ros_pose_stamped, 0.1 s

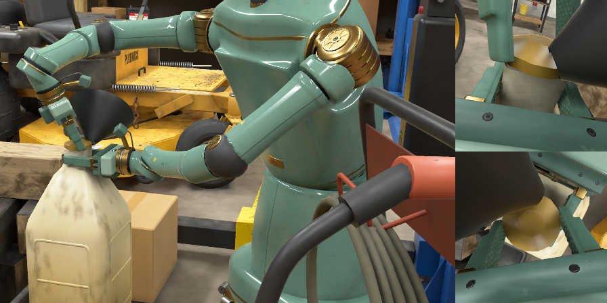R 560 -296 615, -40 7 -91, 17 99 0, 65. L 564 -303 576, 67 -74 -2, -74 -67 1, 56. Camera 1112 1127 1054, -55 -78 -29, -82 57 4
right_pose: {position: {x: 0.5598, y: -0.2964, z: 0.6149}, orientation: {x: -0.083, y: -0.974, z: -0.016, w: 0.209}}
right_gripper: {position: 0.0654}
left_pose: {position: {x: 0.5637, y: -0.3032, z: 0.5761}, orientation: {x: 0.655, y: -0.286, z: 0.638, w: 0.286}}
left_gripper: {position: 0.0559}

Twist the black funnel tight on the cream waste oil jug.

right_pose: {position: {x: 0.5605, y: -0.2959, z: 0.6154}, orientation: {x: -0.088, y: -0.974, z: -0.018, w: 0.209}}
right_gripper: {position: 0.0556}
left_pose: {position: {x: 0.5648, y: -0.3031, z: 0.5735}, orientation: {x: 0.665, y: -0.278, z: 0.638, w: 0.271}}
left_gripper: {position: 0.0459}
